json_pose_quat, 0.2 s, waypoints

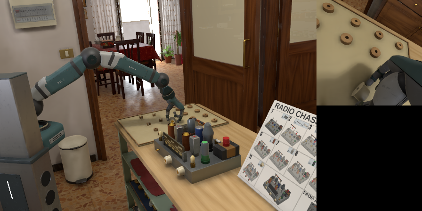R 439 -556 850, 0 31 -95, 31 -90 -30, 24, tips 15 20 124, 15 74 125, 6 43 74. Base. Camera -973 -883 1422, 91 26 -32, 25 -97 -8
{"arm": {"position": [0.439, -0.556, 0.850], "rotation": [0.156, -0.975, -0.156, -0.023], "gripper": 0.024, "thumb": [0.015, 0.020, 0.124], "index": [0.015, 0.074, 0.125], "middle": [0.006, 0.043, 0.074]}, "base": [0.000, 0.000, 0.000]}

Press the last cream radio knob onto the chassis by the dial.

{"arm": {"position": [0.439, -0.556, 0.849], "rotation": [0.114, -0.982, -0.145, -0.051], "gripper": 0.025, "index": [0.014, 0.077, 0.126]}}
